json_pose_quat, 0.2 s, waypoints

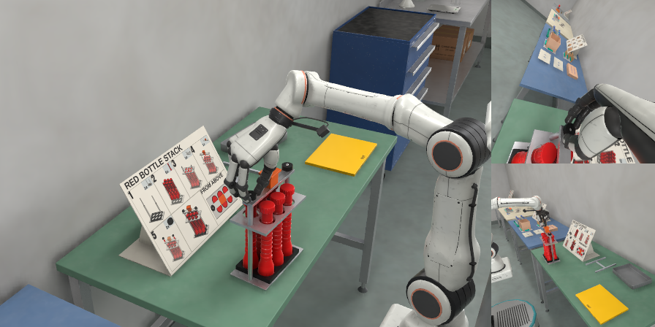R 551 19 297, 13 -1 -99, 39 92 4, 19, tips 21 43 176, 34 84 178, 8 84 178, -15 61 79, -31 60 72. Base. Camera -76 1024 1052, 47 -73 -49, -84 -54 0
{"arm": {"position": [0.551, 0.019, 0.297], "rotation": [0.067, 0.202, 0.977, 0.007], "gripper": 0.019, "thumb": [0.021, 0.043, 0.176], "index": [0.034, 0.084, 0.178], "middle": [0.008, 0.084, 0.178], "ring": [-0.015, 0.061, 0.079], "little": [-0.031, 0.060, 0.072]}, "base": [0.000, 0.000, 0.000]}

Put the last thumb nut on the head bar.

{"arm": {"position": [0.552, 0.020, 0.297], "rotation": [0.076, 0.349, 0.934, 0.000], "gripper": 0.005, "thumb": [0.024, 0.072, 0.166], "index": [0.031, 0.070, 0.173], "middle": [0.008, 0.070, 0.171], "ring": [-0.015, 0.062, 0.079], "little": [-0.030, 0.059, 0.072]}}
